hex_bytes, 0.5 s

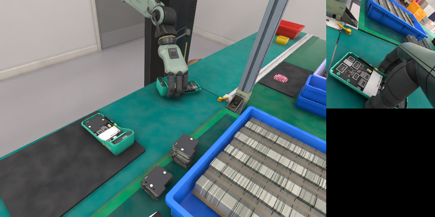R 77 447 662, 0 100 0, 33 0 -94, 64, tips 20 1 149, 27 84 150, 5 84 149, -16 83 146. Camera 460, 4 64 77, 100 -7 0

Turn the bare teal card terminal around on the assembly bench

7FE7FD6BD800800800934800800800800800800800800800800800800
